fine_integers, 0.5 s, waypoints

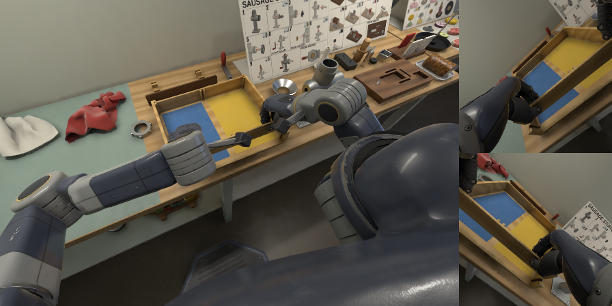R 385 -296 976, 11 2 -99, 98 14 11, 0, tips 16 41 123, 21 56 125, 5 55 124, -12 53 121, -27 54 109. L 389 -73 975, 10 -1 -99, -98 14 -10, 0, tips 15 -40 124, 21 -56 125, 4 -55 124, -12 -53 122, -28 -54 110. Base. Head -25 58. Camera 95 -31 1427, 48 -22 -85, -42 -91 0
38480,-29647,97601,20170,23138,1250,5,1563,4060,12336,2100,5649,12479,470,5480,12412,-1237,5261,12138,-2747,5390,10914,38879,-7256,97527,-20132,23171,-1194,4,1523,-4042,12351,2141,-5620,12499,358,-5471,12433,-1217,-5270,12174,-2760,-5425,10961,0,0,0,-4370,10140

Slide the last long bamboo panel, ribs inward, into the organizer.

38034,-29625,97445,20162,23165,1209,0,1578,6511,11208,1983,3896,11696,491,4732,12026,-1174,4844,11944,-2748,5381,10912,38491,-7199,97284,-20154,23145,-1166,0,1363,-6567,11142,2007,-4066,11817,470,-4611,11960,-1210,-4675,11903,-2740,-5492,10959,2,2,-3,-4380,10116
